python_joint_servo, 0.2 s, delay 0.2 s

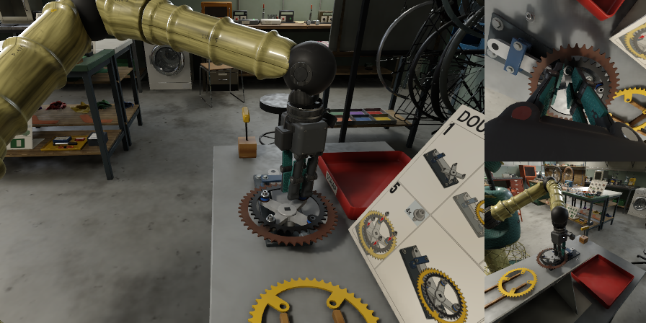R joints 117 -23 -78 114 68 -80 132, 579 -527 965, 0 0 -100, -62 -78 0, 17. Torso joints 505. Base. Camera 75 -714 1312, 74 47 -48, 53 -85 0
arm.servo_j([2.039, -0.394, -1.363, 1.981, 1.178, -1.388, 2.309])
arm.gripper.move(0.017)
torso.move(0.505)
base.move(0.000, 0.000, 0.000)

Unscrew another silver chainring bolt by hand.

arm.servo_j([2.125, -0.350, -1.275, 1.972, 1.114, -1.306, 1.567])
arm.gripper.move(0.007)
